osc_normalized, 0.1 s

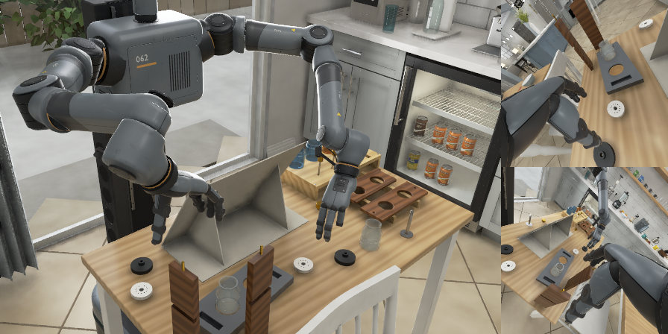R 638 -297 383, 0 0 -100, -14 99 0, 96, tips 17 -13 122, 29 106 123, 6 107 125, -18 107 121. L 615 172 142, 0 0 -100, -45 89 0, 83, tips 17 3 124, 28 -96 125, 6 -97 125, -13 -40 66. Base. Camera 1259 -703 937, -64 58 -51, 66 75 3

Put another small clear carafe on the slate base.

[0.000, 0.000, 0.000, 0.000, 0.000, 0.000, -1.00, 0.000, 0.000, 0.000, 0.000, 0.000, 0.000, 0.000, 0.000, 0.000, 0.000, 0.000, 0.000, 0.019, 0.123, -0.005, 0.005, 0.002, 0.043, -0.74, 0.000, 0.000, 0.000, 0.000, 0.000, 0.000, 0.000, 0.000, 0.000, 0.000, 0.000, 0.000, 0.000, 0.000, 0.000]
